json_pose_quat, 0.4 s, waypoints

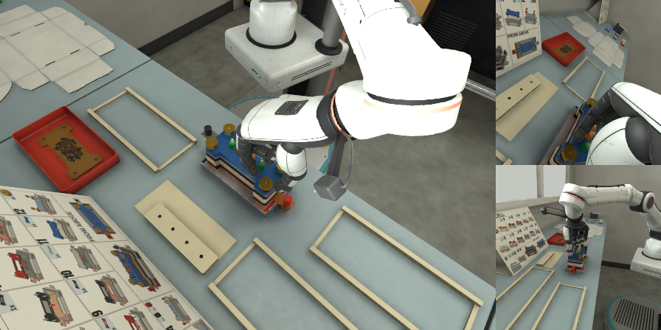R 443 529 112, 0 0 -100, 37 -93 0, 18, tips 21 39 177, 22 95 178, 9 62 105, -14 57 93, -31 56 84. Base. Camera 632 753 561, -32 -48 -82, -85 53 2
{"arm": {"position": [0.443, 0.529, 0.112], "rotation": [0.001, 0.982, 0.187, 0.000], "gripper": 0.018, "thumb": [0.021, 0.039, 0.177], "index": [0.022, 0.095, 0.178], "middle": [0.009, 0.062, 0.105], "ring": [-0.014, 0.057, 0.093], "little": [-0.031, 0.056, 0.084]}, "base": [0.000, 0.000, 0.000]}

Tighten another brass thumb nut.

{"arm": {"position": [0.446, 0.519, 0.144], "rotation": [0.001, 0.957, 0.289, -0.001], "thumb": [0.020, 0.039, 0.177], "index": [0.022, 0.093, 0.178], "middle": [0.009, 0.062, 0.106], "ring": [-0.014, 0.058, 0.093], "little": [-0.030, 0.055, 0.084]}}
